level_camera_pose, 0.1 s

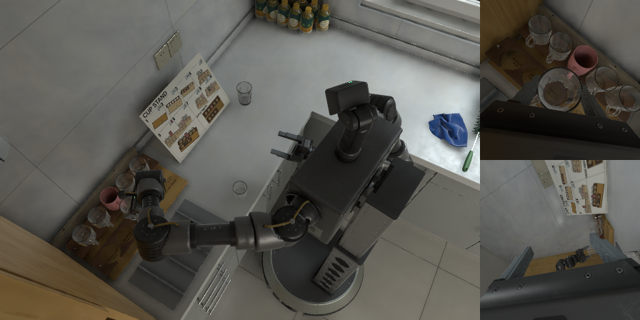R 91 1273 788, -94 -20 26, -23 97 -9, 110. L -490 1295 535, -66 75 2, 3 -1 100, 75. Base. Camera 1468, -4 87 49, 100 5 0
R523818447406480526477597491110 L378824384434575502503499600075 B500500500

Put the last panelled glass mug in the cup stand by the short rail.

L375824379435576491485500599065
